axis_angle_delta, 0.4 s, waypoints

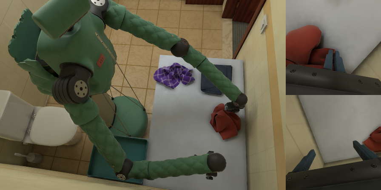R 762 -456 272, 0 0 -100, 0 100 0, 110. L 948 -26 15, 0 -1 -100, 97 26 0, 6. Base. Camera 560 -579 1547, -16 36 -92, 98 14 -11

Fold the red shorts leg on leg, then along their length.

right position: 0.1 0.0 0.0; rotation: -0.62 -0.78 -0.02 0.1
left position: 0.0 0.0 1.9; rotation: 0.12 0.15 -0.98 0.8; gripper: 0.7
